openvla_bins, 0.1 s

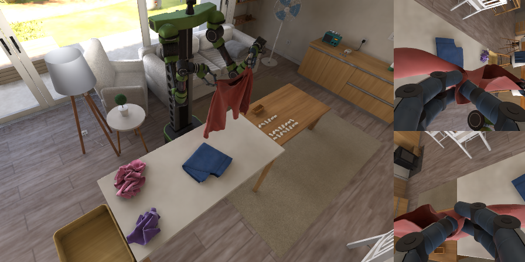R 118 -306 1346, 72 59 35, -64 76 3, 0, tips 0 -3 145, 12 3 146, -12 6 147. L 383 -465 1505, -27 96 -5, -49 -18 -85, 0, tips 0 7 146, 12 -5 146, -12 -5 148. Base. Camera 2140, 5 -66 -75

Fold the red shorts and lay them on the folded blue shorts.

123 124 133 131 130 120 0 128 128 128 128 128 128 128 128 128 123 123 134 123 131 132 0 128 128 128 128 128 128 128 128 128 128 128 128
